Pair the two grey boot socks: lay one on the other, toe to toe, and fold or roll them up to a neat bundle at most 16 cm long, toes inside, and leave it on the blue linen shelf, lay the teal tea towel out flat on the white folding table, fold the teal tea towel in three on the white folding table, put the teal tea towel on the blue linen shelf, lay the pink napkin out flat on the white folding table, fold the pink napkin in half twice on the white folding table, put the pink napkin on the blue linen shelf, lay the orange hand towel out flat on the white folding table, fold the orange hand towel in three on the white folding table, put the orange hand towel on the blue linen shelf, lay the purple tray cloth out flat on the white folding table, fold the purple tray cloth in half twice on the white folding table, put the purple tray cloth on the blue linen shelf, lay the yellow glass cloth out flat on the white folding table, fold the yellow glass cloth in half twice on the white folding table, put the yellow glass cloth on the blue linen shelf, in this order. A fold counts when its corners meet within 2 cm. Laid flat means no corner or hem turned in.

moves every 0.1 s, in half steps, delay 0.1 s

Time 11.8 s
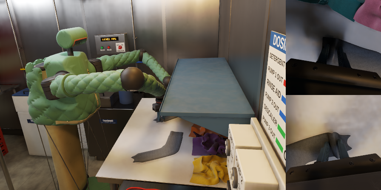C520 R519682623500600501410500457025e478571516 L563680680542591494486500401025e487593792

R502502501
R502500501501500498493 L498500493500500500492
R503502503 L497502492
R503502500500500500495 L497500492500500500496
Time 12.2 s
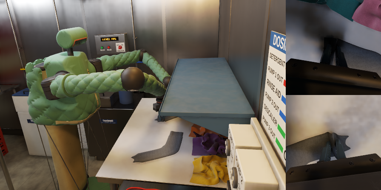C520 R520682623500600501410500457015e478571517 L563680679542591494486500401014e488593792

R503502500 L497500492
R503502500500500500497 L497500492500500500497
R503502503 L497502492
R503502503500500500495 L498500493500500500495
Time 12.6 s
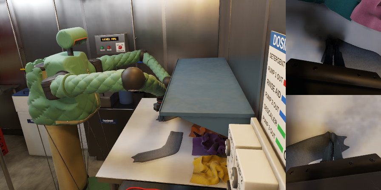C520 R521682624500600501410500457005e478571518 L562680678542591494486500401006e488593791

R503502500 L497500495
R503502500 L497500495
hold
L497502497
